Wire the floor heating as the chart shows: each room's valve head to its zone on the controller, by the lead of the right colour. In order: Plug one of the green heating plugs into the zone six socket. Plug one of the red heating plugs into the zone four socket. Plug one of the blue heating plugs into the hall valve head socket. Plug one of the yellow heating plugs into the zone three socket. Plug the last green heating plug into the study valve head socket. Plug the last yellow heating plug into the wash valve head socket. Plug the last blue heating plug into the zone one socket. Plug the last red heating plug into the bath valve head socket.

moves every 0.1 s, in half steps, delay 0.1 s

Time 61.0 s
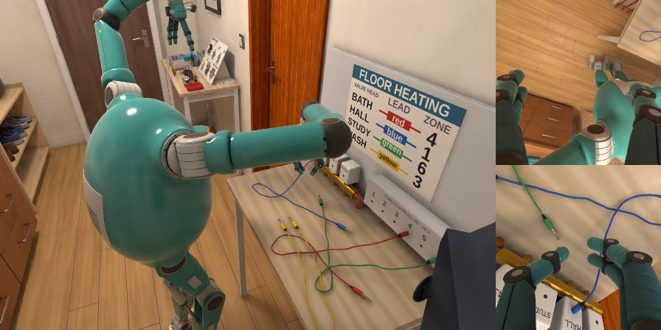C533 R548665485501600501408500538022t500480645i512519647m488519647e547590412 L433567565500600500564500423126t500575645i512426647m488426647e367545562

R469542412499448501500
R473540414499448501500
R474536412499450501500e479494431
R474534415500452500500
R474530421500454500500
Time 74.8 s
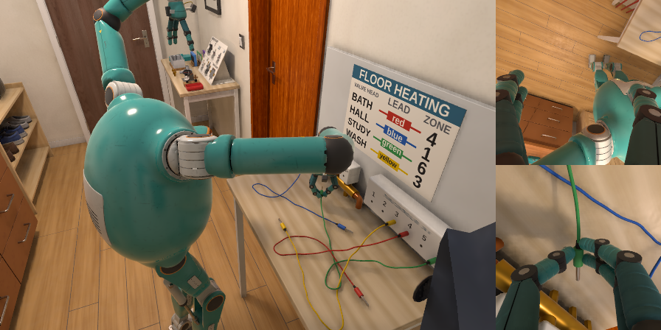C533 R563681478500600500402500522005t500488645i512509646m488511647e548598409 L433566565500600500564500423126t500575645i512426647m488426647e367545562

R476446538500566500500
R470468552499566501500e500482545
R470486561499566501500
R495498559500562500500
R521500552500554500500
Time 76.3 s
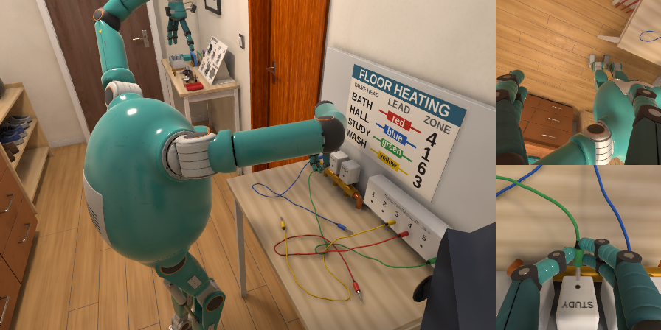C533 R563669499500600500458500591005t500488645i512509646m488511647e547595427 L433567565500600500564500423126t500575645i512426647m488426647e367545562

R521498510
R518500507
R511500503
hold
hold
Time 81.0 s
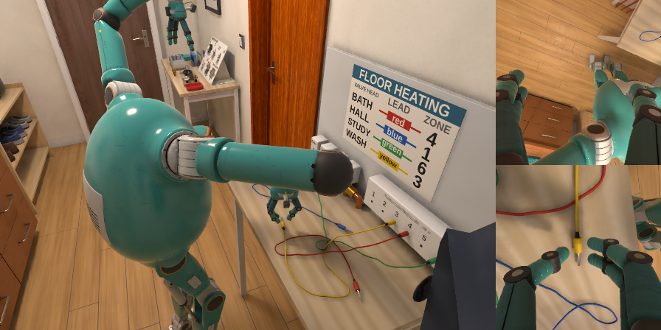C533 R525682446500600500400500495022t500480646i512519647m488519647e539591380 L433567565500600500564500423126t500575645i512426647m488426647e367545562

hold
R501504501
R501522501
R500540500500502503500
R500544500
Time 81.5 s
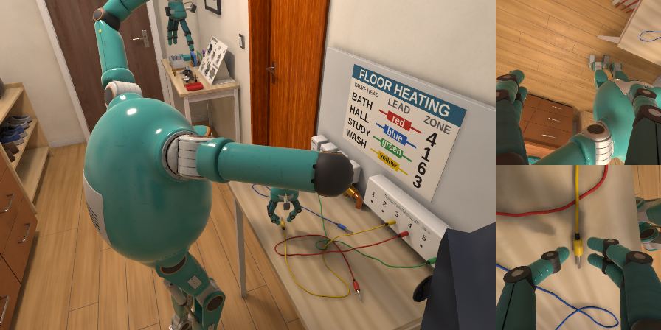C533 R525687446499600500400499495022t500480646i512519647m488519647e540594382 L433567565500600500564500423126t500575645i512426647m488426647e367545562

R500540500e509518514
R499524501
hold
hold
R500504500500500500500t500503500i500496500m500496500
Rt500504500i500495500m500495500
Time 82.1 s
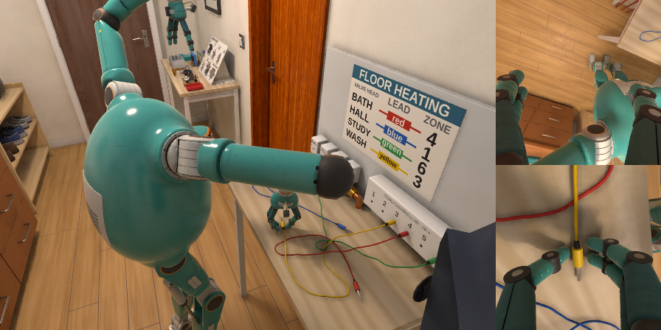C533 R525692446499600500400499496021t500481645i512519646m488519646e541596384 L433567565500600500564500423126t500575645i512426647m488426647e367545562

hold
Rt500504500i500495500m500495500
Rt500504500i500495500m500495500
Rt500504500i500495500m500495500
Rt500505500i500495500m500495500
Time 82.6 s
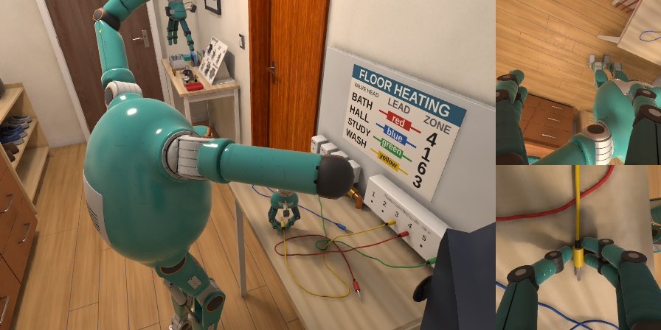C533 R525692446500600500400500496011t500484645i512512647m488513647e541596384 L433567565500600500564500423126t500575645i512426647m488426647e367545562

Rt500499500i500495500m500501500
Rt500503499i500498499m500498499
R499504499t500508497i500495498m500494498
R500494500t500514494i500492496m500490496
R500484500t500515494i500491496m500489496
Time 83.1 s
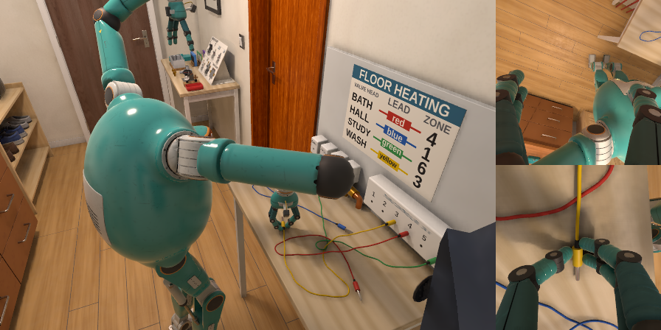C533 R525692446500600500400500496008t500485645i512509647m488511647e541596384 L433567565500600500564500423126t500575645i512426647m488426647e368545562

R503478500i500490495
R503480497
hold
R500496500i500490496m500489495
hold
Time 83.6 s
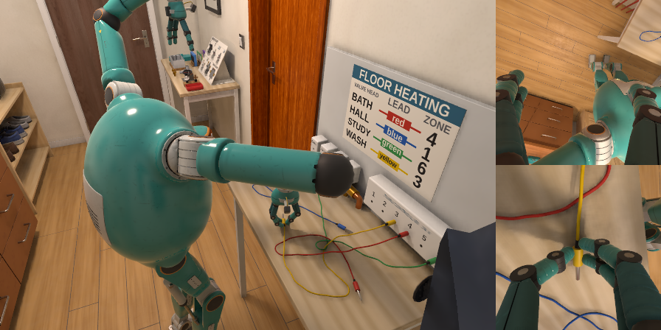C533 R525688446500600500400500496006t500487645i512509646m488511647e540594382 L433566565500600500564500423126t500575645i512426647m488426647e367545562

hold
R507482507500510500500t500516493i500488495m500487495
R518462516500524500500t500518492i500487494m500486494
R534446528500540500500i500486494m500485494
R547440541500552500500t500518491
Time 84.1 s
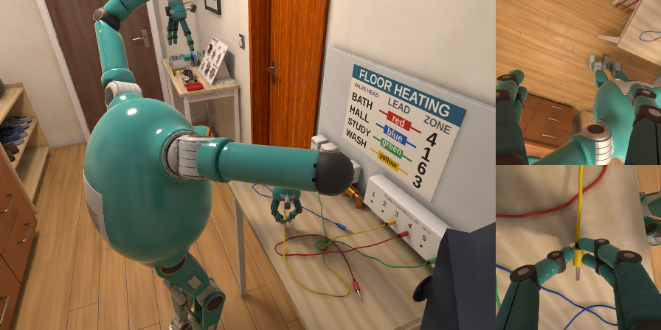C533 R527684448500600500400500504006t500487645i512509646m488511647e540592382 L433567565500600500564500423126t500575645i512426647m488426647e367545562

R562450554500556500500
R572464563500560500500
R577478568500560500500e521500558
R578482572500558500500e521502566
R581484572499556499500e519506569
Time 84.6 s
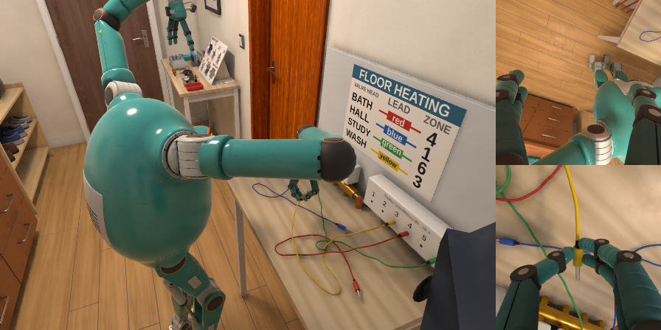C533 R544672463499600500416499555005t500487645i512508646m488511647e544590392 L433567565500600500564500423126t500575645i512426647m488426647e367545562

R582486568500554497500e516508566
R577490559500552497500
R568498548500546500500
R554496537501530499500
R537500523500514497500
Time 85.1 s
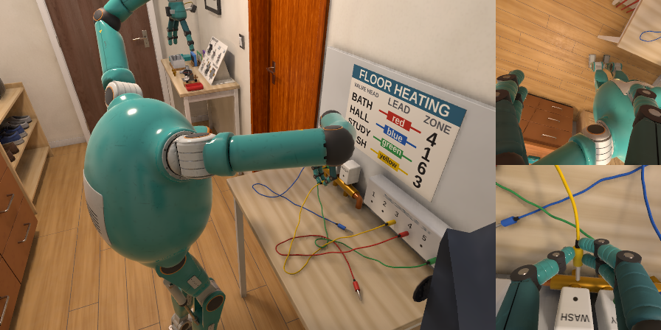C533 R565669480499600500453500588005t500487645i512508646m488511647e548592410 L433567565500600500564500423126t500575645i512426647m488426647e367545562

R518500510500504497500
hold
R500500500501500499500
hold
R503502500
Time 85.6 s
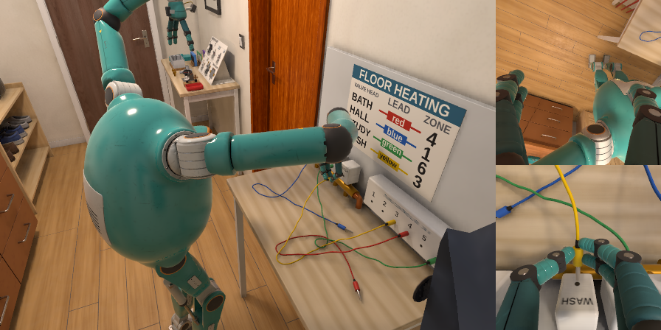C533 R570668483501600500459500591005t500487645i512508646m488511647e548593413 L433567565500600500564500423126t500575645i512426647m488426647e367545562

R510502501
R516500504499500501500
R517500506
R514500506
R507500501
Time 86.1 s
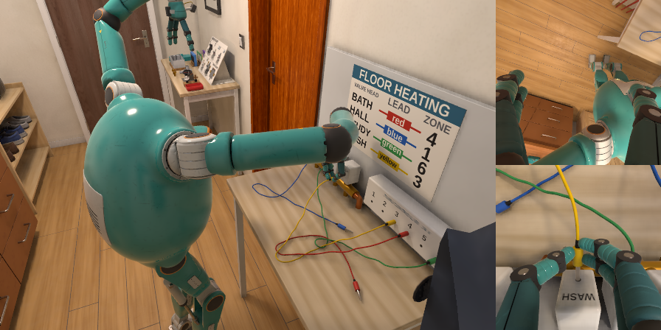C533 R573669484500600500459500591005t500487645i512508646m488511647e548594415 L433567565500600500564500423126t500575645i512426647m488426647e367545562

hold
hold
hold
hold
R507500504
R514500506
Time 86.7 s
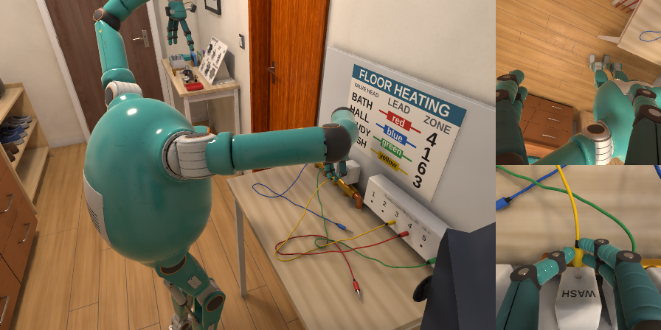C533 R574669484500600500459500591005t500487645i512508646m488511647e548594416 L433567565500600500564500423126t500575645i512426647m488426647e367545562

R518500507
R523500508
R523500508501502499500
R524500510501502499500
R528500511
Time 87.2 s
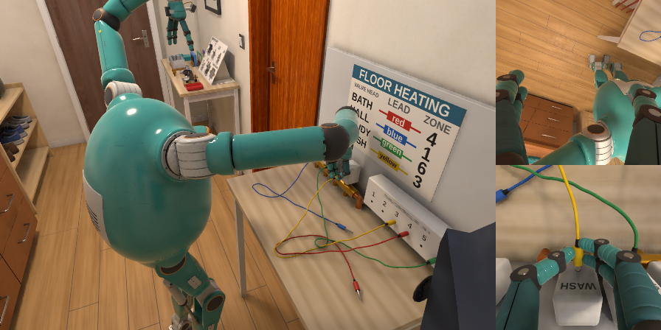C533 R577669486499600500459500591005t500487645i512508646m488511647e548596419 L432567565500600500564500423126t500575645i512426647m488426647e367545562

R527500510
R521500507
R517500506
R510502504
R504502501e499490496
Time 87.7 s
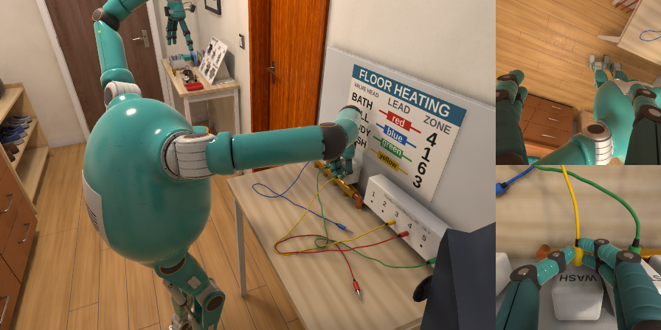C533 R579669487499600499459500591005t500487645i512508646m488511647e548597422 L432566565501600500564500423126t500575645i512426647m488426647e367545562

R500500500
R496500499
R496500499
hold
hold
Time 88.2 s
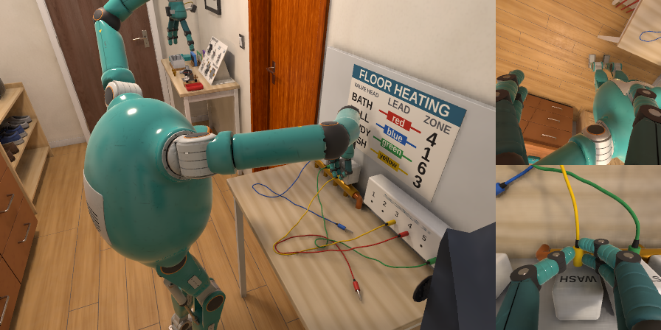C533 R579669487500600500459500591005t500487645i512508646m488511647e548595420 L433567565500600500564500423126t500575645i512426647m488426647e367545562

Rm500485493
R499498499t500513494i500491496m500489495
R499494499t500501499i500503499m500500498
R493486499500504500500t500493500i500510500m500507499
R476470490500516500500t500492501i500511501m500508500
R459460476500532500500i500508501
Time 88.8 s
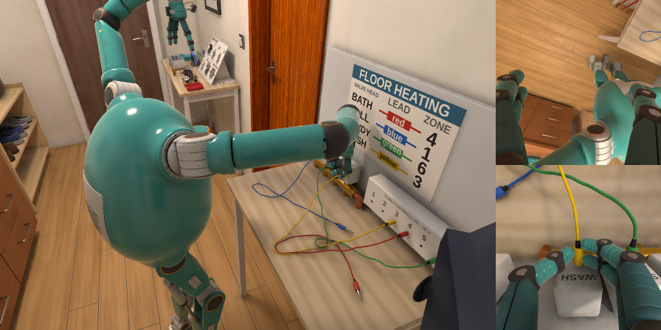C533 R577665486500600500464500593016t500483645i512516646m488516646e548593418 L433567565500600500564500423126t500575645i512426647m488426647e367545562

R455468446500550500500m500503501
R457484418499562501500t500499500m500501500
R470498397500566503500
R487512388500566503500e474480401
R504532397499568501500
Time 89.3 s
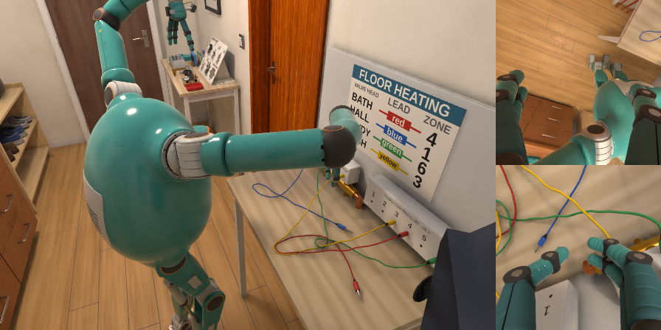C533 R568661466500600500512500599022t500480645i512519647m488519647e545588400 L433567565500600500564500423126t500575645i512426647m488426647e367545562

R517550412500568500500
R521572436500564500500
R521582459500556500500
R518570476500538500500
R514546489500522500500
